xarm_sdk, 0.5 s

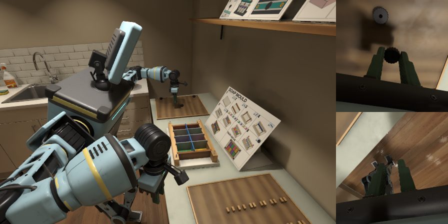R 420 -360 201, 0 0 -100, -24 -97 0, 22. L 367 548 75, 1 0 -100, 3 -100 0, 27. Base. Camera 519 -677 674, -15 86 -49, 99 15 -4
right.set_servo_cartesian([420.0, -359.6, 200.5, -180.0, 0.2, -14.0])
right.set_gripper_position(168)
left.set_servo_cartesian([367.4, 547.8, 75.5, 179.8, -0.6, 1.4])
left.set_gripper_position(206)
base.move(0.0, 0.0, 0.0)

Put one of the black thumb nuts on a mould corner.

right.set_servo_cartesian([420.1, -359.8, 200.4, -180.0, 0.3, -14.0])
left.set_servo_cartesian([382.5, 424.6, 124.6, 180.1, -0.4, 15.4])
left.set_gripper_position(0)
